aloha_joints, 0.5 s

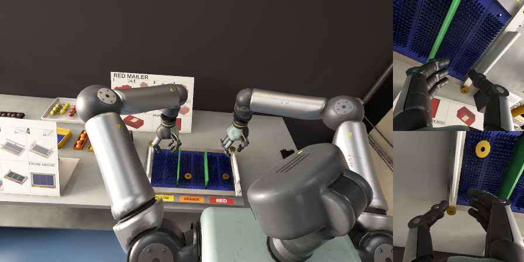R joints 121 6 -123 83 -68 36 62, 568 -48 94, -4 -4 -100, -19 98 -3, 39, tips 0 -29 145, 23 26 146, 0 28 147, -23 27 147. L joints 127 32 -132 97 -69 27 84, 560 258 86, -1 6 -100, -44 89 6, 38, tips 0 28 145, 23 -26 146, 0 -28 147, -23 -27 146. Torso joints 669. Base. Camera -83 214 806, 73 -9 -68, -2 -99 11
[2.216, 0.555, -2.309, 1.690, -1.210, 0.468, 1.467, 0.30, 0.000, 0.028, 0.145, 0.023, -0.026, 0.146, 0.000, -0.028, 0.147, -0.023, -0.027, 0.146, 2.120, 0.101, -2.152, 1.444, -1.185, 0.630, 1.090, 0.31, 0.000, -0.029, 0.145, 0.023, 0.026, 0.146, 0.000, 0.028, 0.147, -0.023, 0.027, 0.147, 0.669, 0.000, 0.000, 0.000]

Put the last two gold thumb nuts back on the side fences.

[2.253, 0.585, -2.244, 1.919, -1.155, 0.417, 0.743, 0.30, 0.000, 0.029, 0.144, 0.023, -0.026, 0.146, 0.000, -0.027, 0.147, -0.023, -0.027, 0.146, 2.209, 0.130, -2.140, 1.707, -1.056, 0.563, 0.653, 0.31, 0.000, -0.029, 0.145, 0.023, 0.026, 0.146, 0.000, 0.027, 0.147, -0.023, 0.027, 0.147, 0.670, 0.000, 0.000, 0.000]
